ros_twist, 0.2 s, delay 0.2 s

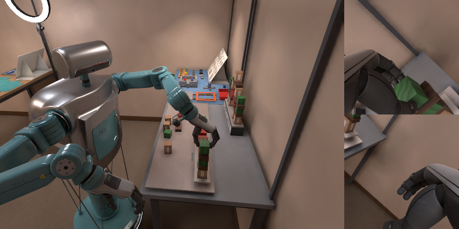R 454 -370 203, 1 0 -100, 98 21 1, 53, tips 15 13 124, 21 81 125, 4 81 125. L 640 -41 215, 0 1 -100, -99 -14 -1, 35, tips 15 -22 124, 21 -72 125, 4 -72 125. Base. Camera 698 -674 729, -25 82 -51, 96 28 -3

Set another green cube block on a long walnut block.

right_twist: {linear: {x: 0.000, y: 0.000, z: 0.000}, angular: {x: 0.00, y: 0.00, z: 0.00}}
right_gripper: {position: 0.053}
right_thumb: {thumb_x: 0.000, thumb_y: 0.000, thumb_z: 0.000}
right_index: {index_x: 0.000, index_y: 0.000, index_z: 0.000}
right_middle: {middle_x: 0.000, middle_y: 0.000, middle_z: 0.000}
left_twist: {linear: {x: 0.000, y: 0.000, z: 0.000}, angular: {x: 0.00, y: 0.00, z: 0.00}}
left_gripper: {position: 0.020}
left_thumb: {thumb_x: -0.003, thumb_y: 0.018, thumb_z: 0.003}
left_index: {index_x: 0.001, index_y: -0.013, index_z: 0.003}
left_middle: {middle_x: -0.001, middle_y: -0.006, middle_z: 0.004}
cmd_vel: {linear: {x: 0.000, y: 0.000}, angular: {z: 0.00}}
